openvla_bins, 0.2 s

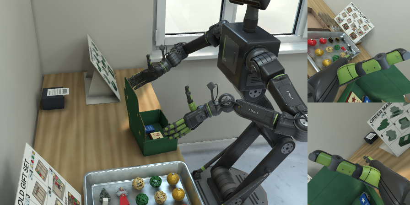R -54 -83 1675, -29 73 -62, -89 3 45, 96, tips 123 3 33, 26 141 99, 4 144 111, -18 145 97, -38 123 85. L 81 53 1423, -76 -2 65, 51 -64 58, 96, tips 122 -1 32, 26 -141 99, 4 -144 111, -17 -145 98, -38 -123 86. Base. Camera 1791, 2 -86 -51

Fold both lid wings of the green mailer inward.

128 128 128 128 128 128 255 128 128 128 128 128 128 128 128 128 128 128 128 128 128 128 117 130 130 129 127 128 254 128 128 128 128 128 128 128 128 128 128 128 128 128 128 128 128 128 128
